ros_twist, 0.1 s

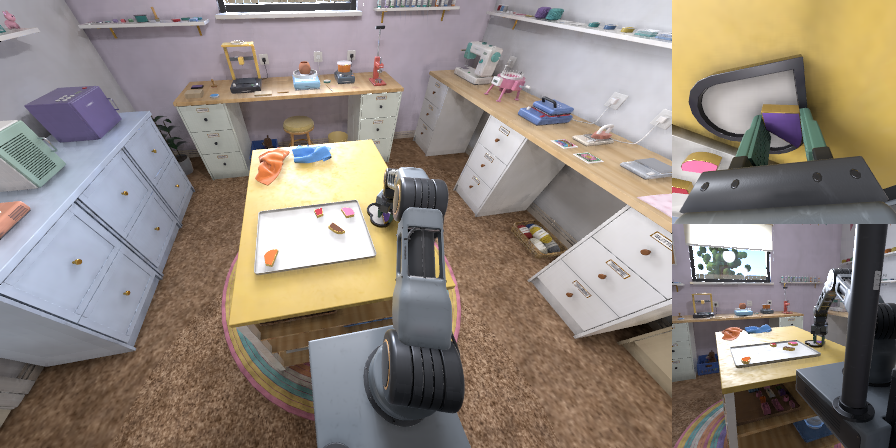R 604 -166 27, 0 0 -100, -71 -71 0, 39. Base. Camera -2 153 701, 66 -11 -74, -17 -98 0

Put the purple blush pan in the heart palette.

twist: {linear: {x: 0.000, y: 0.000, z: 0.000}, angular: {x: 0.00, y: 0.00, z: 0.00}}
gripper: {position: 0.054}
cmd_vel: {linear: {x: 0.000, y: 0.000}, angular: {z: 0.00}}
